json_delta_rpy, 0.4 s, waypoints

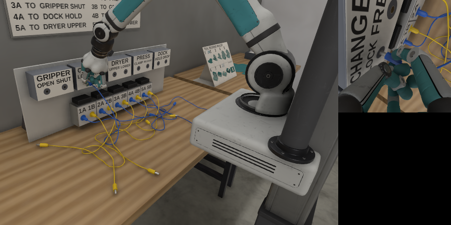R 727 102 232, 45 0 -89, -73 59 -36, 29, tips 0 28 99, 9 -7 145, 16 22 108, -10 7 146, 14 5 118. Base. Camera -81 675 593, 51 -74 -45, -80 -60 9

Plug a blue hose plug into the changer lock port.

{"arm": {"position": {"x": 14.3, "y": 0.3, "z": 2.4}, "rotation": {"roll": -0.1, "pitch": 0.0, "yaw": -1.0}, "grip": 0.17, "thumb": {"thumb_x": 0.0, "thumb_y": -0.6, "thumb_z": 1.4}, "index": {"index_x": -17.4, "index_y": 10.2, "index_z": -13.2}, "middle": {"middle_x": 0.0, "middle_y": 0.1, "middle_z": 0.2}, "ring": {"ring_x": 15.2, "ring_y": -14.1, "ring_z": -13.5}, "little": {"little_x": 1.2, "little_y": 0.6, "little_z": -1.9}}, "base": {"forward": -0.1, "left": 0.0, "turn_left": 0.0}}
